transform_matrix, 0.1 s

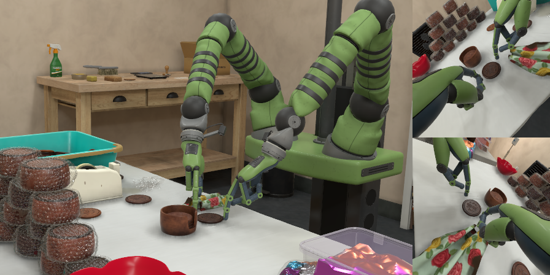R 669 100 30, -8 -7 -99, 73 68 -11, 0, tips 35 91 108, 30 119 144, 5 30 68. L 623 296 31, -10 2 -99, -96 27 10, 0, tips 35 -91 109, 30 -119 144, 5 -30 68. Camera 1652 1312 502, -63 -75 -19, -77 64 3
right matrix: -0.683 0.726 -0.077 0.669 0.730 0.679 -0.072 0.100 0.000 -0.105 -0.994 0.030; gripper: 0.000; thumb: 0.035 0.091 0.108; index: 0.030 0.119 0.144; middle: 0.005 0.030 0.068
left matrix: -0.274 -0.956 -0.102 0.623 -0.962 0.273 0.025 0.296 0.004 0.105 -0.994 0.031; gripper: 0.000; thumb: 0.035 -0.091 0.109; index: 0.030 -0.119 0.144; middle: 0.005 -0.030 0.068

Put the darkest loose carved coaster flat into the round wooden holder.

right matrix: -0.683 0.726 -0.075 0.669 0.730 0.679 -0.072 0.100 -0.001 -0.104 -0.995 0.020
left matrix: -0.274 -0.957 -0.100 0.624 -0.962 0.273 0.025 0.295 0.003 0.103 -0.995 0.021
